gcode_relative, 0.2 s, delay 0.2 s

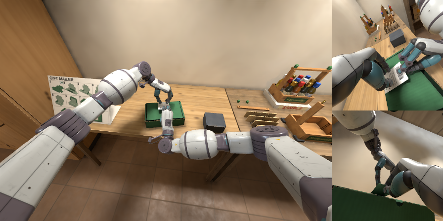R 770 -56 894, 96 0 -27, 26 -23 94, 0, tips 22 45 154, 26 61 154, 8 56 78. L 825 -57 908, 0 -2 -100, 0 100 -2, 24, tips 21 -36 153, 30 -80 155, 6 -80 154. Base. Head -6 45. Camera 192 -8 1455, 70 -7 -71, -10 -99 0

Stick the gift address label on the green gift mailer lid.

T1 G91 G1 X-4.4 Y0.3 Z4.4
T2 G91 G1 X0.0 Y0.0 Z0.0 A0.0 B0.0 C0.0 S24.6
